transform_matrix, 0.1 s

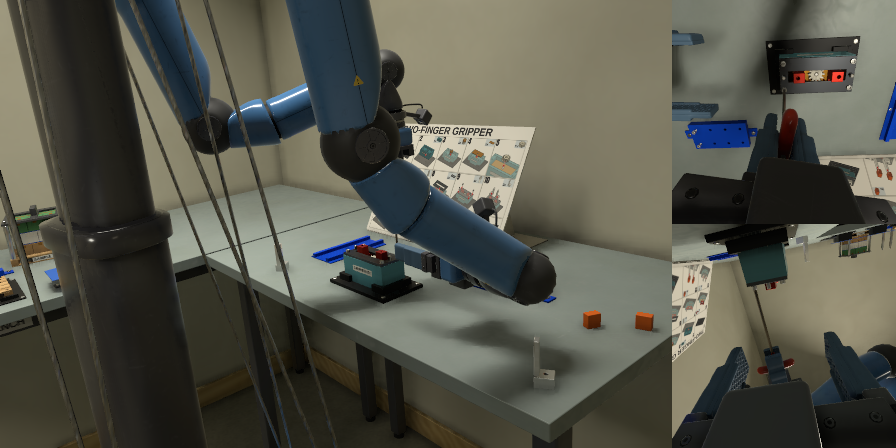R 355 -135 921, 22 98 0, -98 22 0, 80. L 412 -36 993, 0 0 -100, 40 92 0, 16. Base. Camera -410 -699 1238, 68 68 -27, 68 -72 -10
right matrix: -0.003 -0.975 0.222 0.355 0.003 0.222 0.975 -0.135 -1.000 0.003 0.002 0.921; gripper: 0.080
left matrix: -0.917 0.398 0.002 0.412 0.398 0.917 -0.002 -0.036 -0.002 -0.001 -1.000 0.993; gripper: 0.016
base: 0.000 0.000 0.000

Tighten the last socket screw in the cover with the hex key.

right matrix: -0.002 -0.975 0.221 0.355 0.002 0.221 0.975 -0.135 -1.000 0.002 0.001 0.921
left matrix: -0.930 0.366 0.001 0.412 0.366 0.930 -0.002 -0.036 -0.002 -0.001 -1.000 0.997; gripper: 0.009
base: 0.000 0.000 0.001
